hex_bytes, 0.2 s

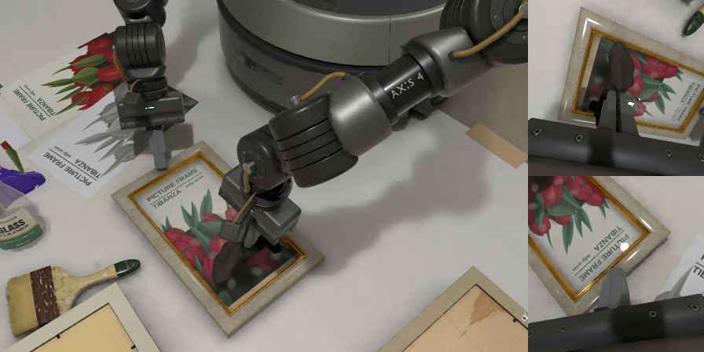R -193 735 609, 8 86 -50, -99 0 -17, 0. L -26 684 416, -19 98 2, -71 -16 68, 4. Camera 770, 0 79 62, 100 0 0

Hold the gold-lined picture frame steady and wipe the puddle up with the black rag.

7FF801800800800800FFF7BE9209787BB7CE833F35
